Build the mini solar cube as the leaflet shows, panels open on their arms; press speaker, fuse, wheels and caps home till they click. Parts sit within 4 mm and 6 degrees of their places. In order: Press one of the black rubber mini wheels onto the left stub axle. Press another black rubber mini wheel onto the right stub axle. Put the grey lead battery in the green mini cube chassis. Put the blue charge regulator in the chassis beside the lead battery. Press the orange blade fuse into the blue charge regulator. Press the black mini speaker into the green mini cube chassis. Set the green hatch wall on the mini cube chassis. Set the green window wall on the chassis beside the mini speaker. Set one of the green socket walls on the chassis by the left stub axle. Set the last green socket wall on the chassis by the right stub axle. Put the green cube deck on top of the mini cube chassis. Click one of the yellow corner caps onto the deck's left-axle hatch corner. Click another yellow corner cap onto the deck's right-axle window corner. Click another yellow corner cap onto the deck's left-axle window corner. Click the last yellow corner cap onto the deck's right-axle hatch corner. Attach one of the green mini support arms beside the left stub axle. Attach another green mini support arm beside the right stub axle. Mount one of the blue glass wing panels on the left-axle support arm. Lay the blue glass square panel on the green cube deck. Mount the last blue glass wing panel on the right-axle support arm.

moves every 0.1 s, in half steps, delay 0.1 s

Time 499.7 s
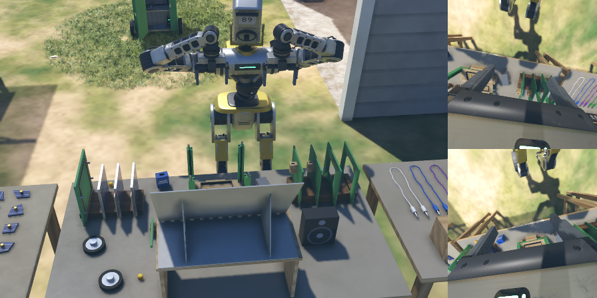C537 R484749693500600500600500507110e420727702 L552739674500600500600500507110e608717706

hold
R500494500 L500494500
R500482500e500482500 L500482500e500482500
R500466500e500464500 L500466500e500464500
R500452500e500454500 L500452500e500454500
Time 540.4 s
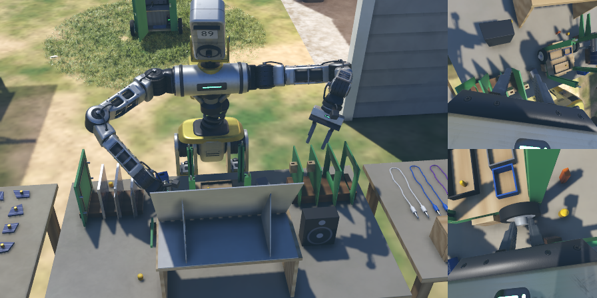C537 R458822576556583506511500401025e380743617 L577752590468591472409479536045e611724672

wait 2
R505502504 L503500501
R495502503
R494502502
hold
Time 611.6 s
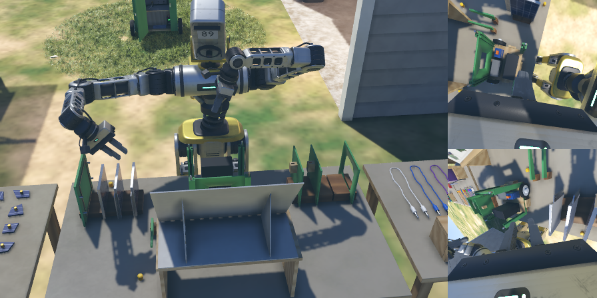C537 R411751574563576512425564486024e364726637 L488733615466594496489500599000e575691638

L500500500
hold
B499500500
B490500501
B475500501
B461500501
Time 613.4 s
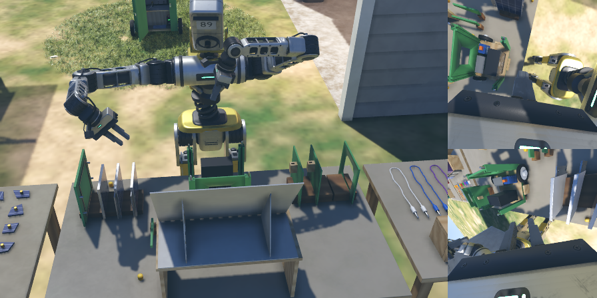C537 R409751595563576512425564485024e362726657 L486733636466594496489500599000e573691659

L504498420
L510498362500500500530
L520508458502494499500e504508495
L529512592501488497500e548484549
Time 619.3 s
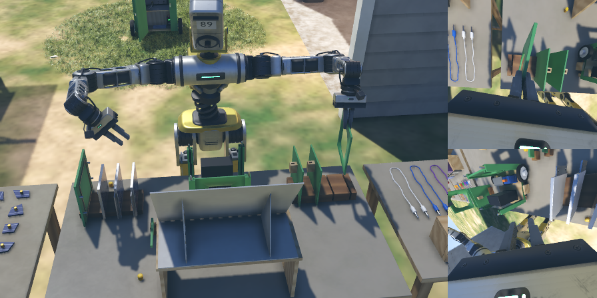C537 R409751595563577512425564485024e362726657 L609750618499595469400501506006e610729702

L415414500504528499500
L403428500504532499500
L394444497504532499500
L387458495504532499500
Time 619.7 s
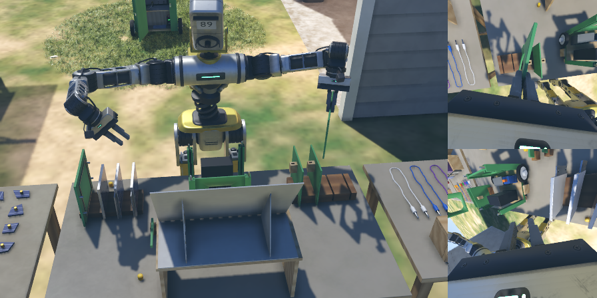C537 R409752595563577512425564485024e362726657 L590733618494596473404502527006e608719694

L383472495504534499500e477460460
L381484496503534501500e475460464
L381486496501534502500
L384486497501534502500
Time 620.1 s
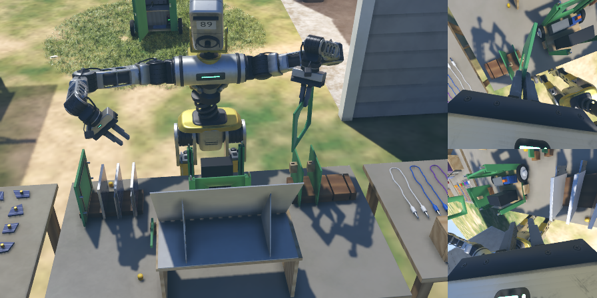C537 R409752595563577512425564485024e362726657 L565727617489597478414501550006e603710685

L384486497502534503500
L383488495502534503500
L381490496499534503500e453466449
L378492496499536503500e449468450
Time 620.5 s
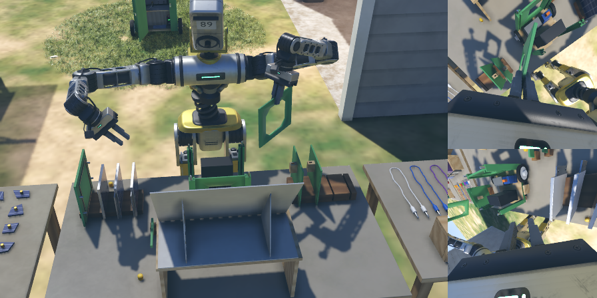C537 R409751595563577512425564485024e362726657 L539725616482597483429499571006e595703674

L380494495499536506500e442474447
L385496494499536506500e441480448
L388498496498538504500
L393498500496540505500
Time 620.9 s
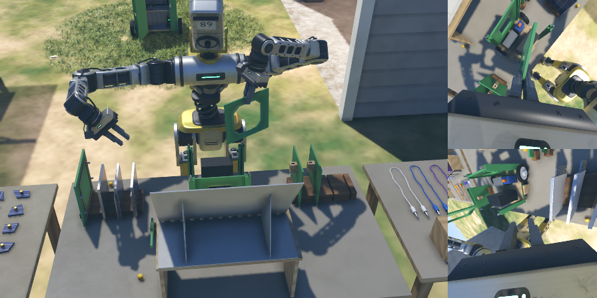C537 R409752595563577512425564485024e362726657 L513724615475596488451498587006e583697663

L401504500496540508500
L412512499496540508500
L432524500497534507500
L454532500497526507500
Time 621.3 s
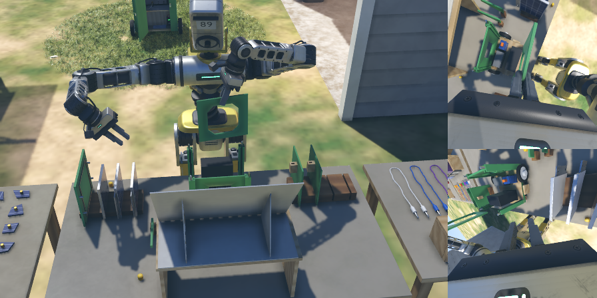C537 R409752595563577512425564485024e362726657 L493725615469595494480499598006e570697653

L474532501498516504500
L490528500
L496518501e503500501
L498508501
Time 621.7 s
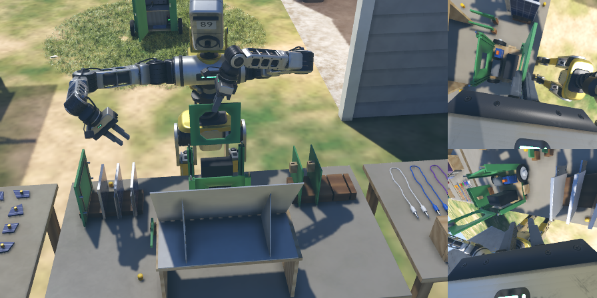C537 R409751595563577512425564485024e362726657 L488731615466594496489500599006e568701649

L501502502
hold
L500502500
hold
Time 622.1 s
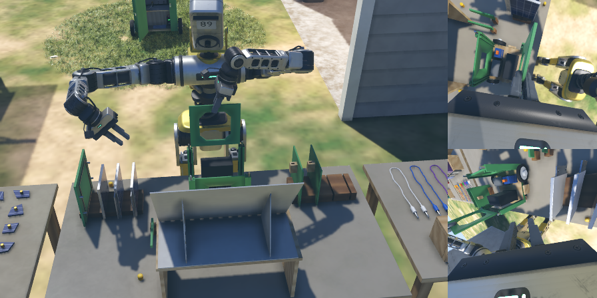C537 R409752595563577512425564485024e362726657 L488733615466594496489500599006e568700649

L500500500
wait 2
L506500501499500506500
L508502502498500508500
L507508500
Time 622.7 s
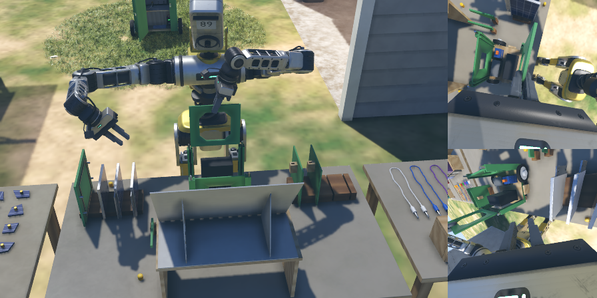C537 R409752595563576512425564485024e362726657 L488733615465594496489500599006e569701649

L503510501
L500510500
L500510500
L502508499
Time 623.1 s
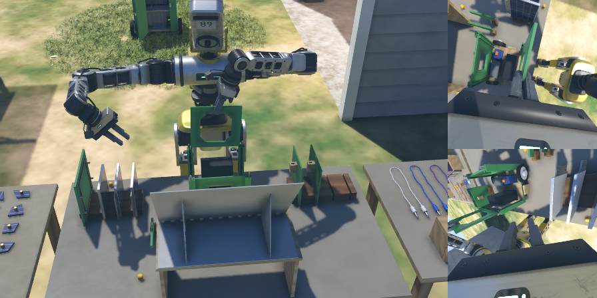C537 R409752595563576512425564485024e362726657 L489735615463593496489500599006e571702650

L500508500501500497500
L496508501501500494500
L493508497501500494500
L496504498
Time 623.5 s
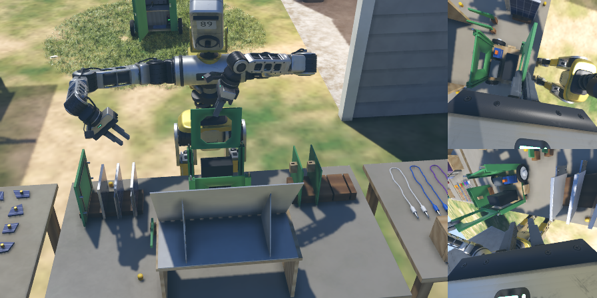C537 R409751595563577512425564485024e362726657 L489737615465593496489500599006e570703649

L500502500499500498500
hold
hold
L500522500
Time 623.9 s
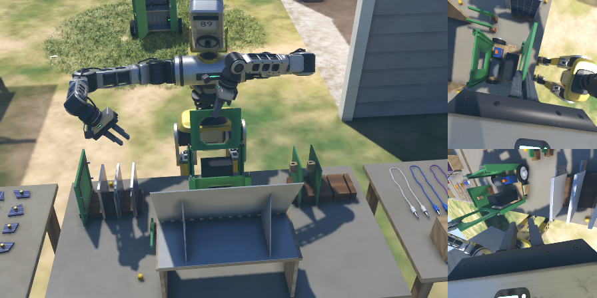C537 R409751595563576512425564485024e362726657 L488737615466594496489500599006e570702649

L500548500
L500564500
L500570500
L500572500
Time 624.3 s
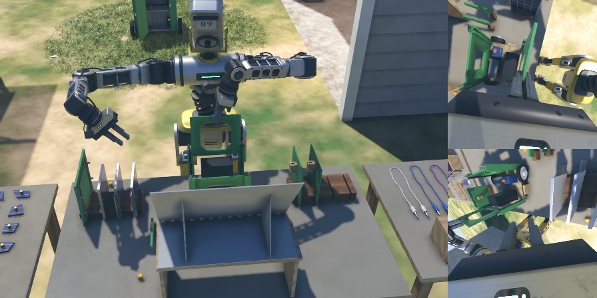C537 R409751595563576512425564485024e362726657 L488746615466594496489500599006e571706648

L503572501e508526494
L500572500e505524494
L500572500e503530491
L500570500e502526492
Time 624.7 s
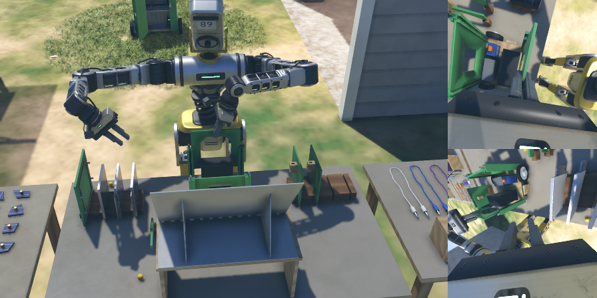C537 R409752595563576512425564485024e362726657 L488762615466594496489500599006e573712646

L498568501
L498556501
L500540500
L502526499
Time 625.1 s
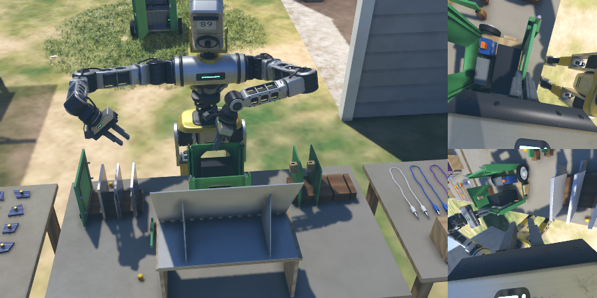C537 R409752595563576512425564485024e362726657 L488776615466594496489500599006e573718644

L500516500
L502512499
hold
hold
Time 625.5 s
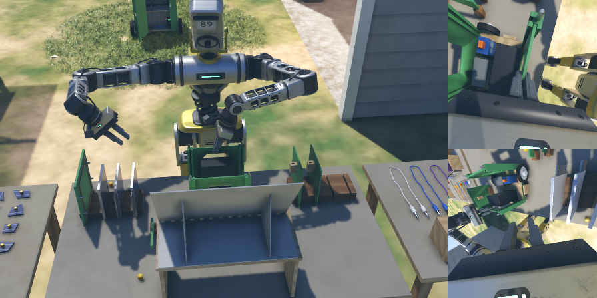C537 R409751595563576512425564485024e362726657 L488779615466594496489501599006e573719644

L503512501
L503512501500500500515
L503508501500500500513
L499494498
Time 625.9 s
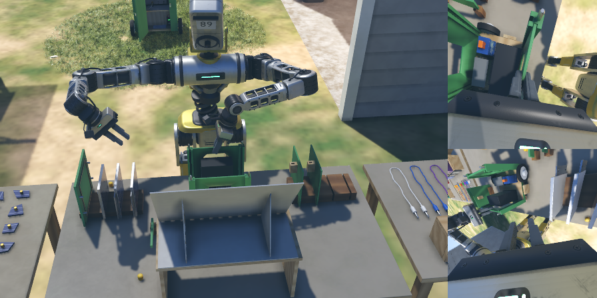C537 R409752595563576512425564485024e362726657 L488780615467594496489500599019e573720644

L497472499
L498456501
L503440498503498501500
L512432497506492498500
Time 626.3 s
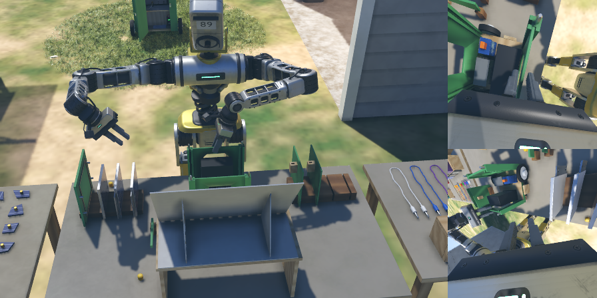C537 R409751595563576512425564485024e362726657 L488775615466594496489501599019e573718644

L526440499512482497500
L542454501515474494500
L559470501522464493500
L570482500525458490512
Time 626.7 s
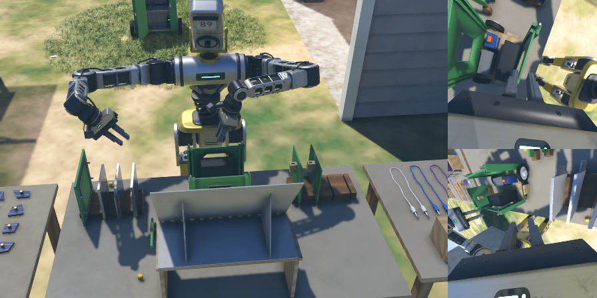C537 R409751595563576512425564485024e362726657 L493762615469595499477493597019e575713647

L582494500527454486500e528486527
L587504499526454485500
L588512498524454486500
L590520497523456484500
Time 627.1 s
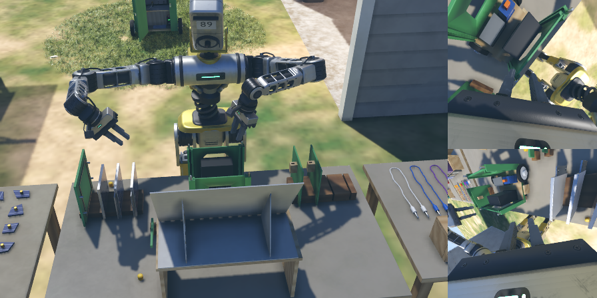C537 R409751595563576512425564485024e362726657 L510760615476597508446479581031e582710653

L590520494522456483500
L590520494521456481500
L590522494518456480500
L589526495518456480500e517502518
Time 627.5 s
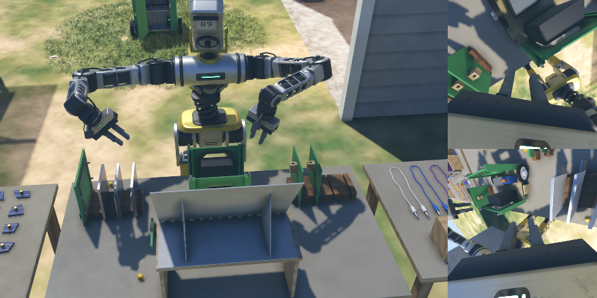C537 R409751595563576512425564485024e362726657 L530765614483597518419476554031e588712658

L591528498517456479500
L591530498516456477500
L589530500516458477500
L582530500514462478500
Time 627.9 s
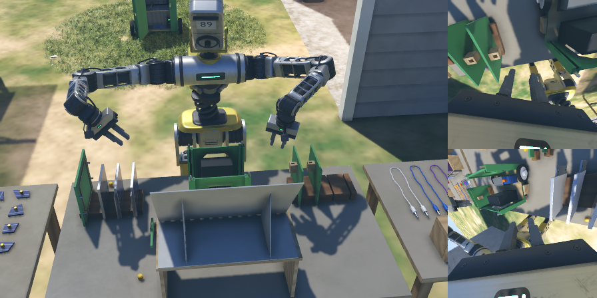C537 R409751595563576512425564485024e362726657 L550771613491596526403485521031e591714661

L569526499511468480500
L556520501509474484500
L539514500504482488500
L523510499502490492500
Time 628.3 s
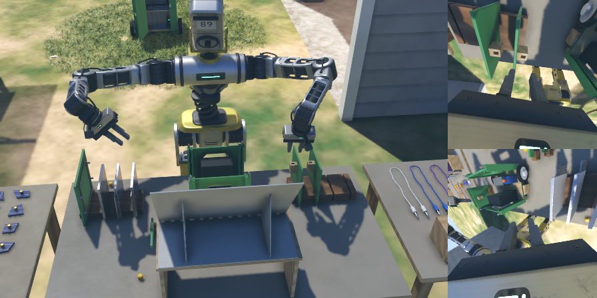C537 R409751595563576512425564485024e362726657 L565776613496594533400498495031e593716662

L512504499502494496500
L506502498
L503502498
hold
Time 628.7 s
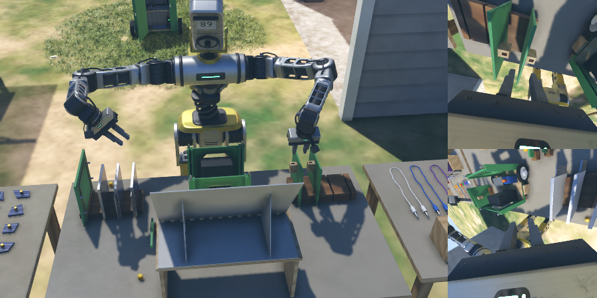C537 R409751595563576512425564485024e362726657 L569777613498594534401501489031e593717662

hold
L500518500
L503534501e501508497
L502542503e503510501
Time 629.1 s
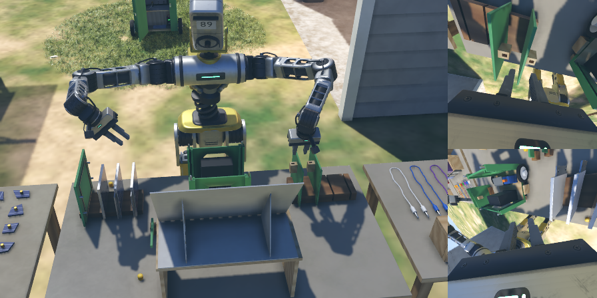C537 R409751595563576512425564485024e362726657 L569779613498594534401501490031e593717662

L499542506498500501500e504514499
L499536506e505510504
L501526504
hold
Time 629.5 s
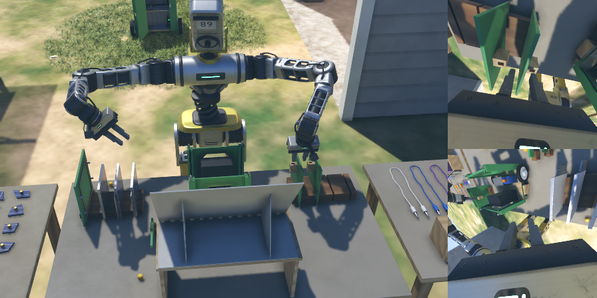C537 R409751595563576512425564485024e362726657 L569787614498594534401501490031e594720662

L500504500
hold
L500500500500500500470
L500500500
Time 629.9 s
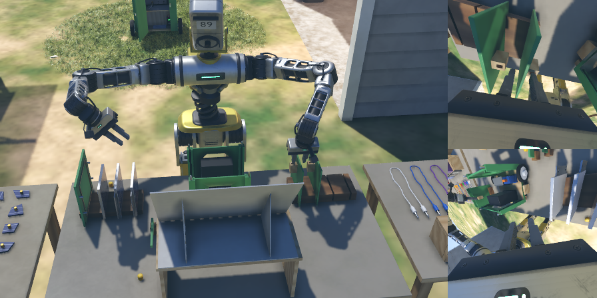C537 R409751595563576512425564485024e362726657 L569789614498594534401501490031e594720662

hold
hold
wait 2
L500476500
L500452500
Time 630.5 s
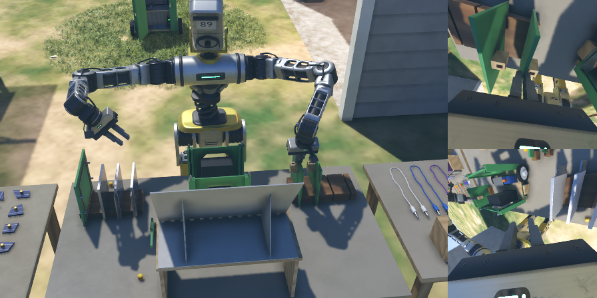C537 R409751595563576512425564485024e362726657 L569789614498594534401501490006e594720662

L499438498498504501500
L495432496497508502500
L489432495495520506500
L482436495492534510500
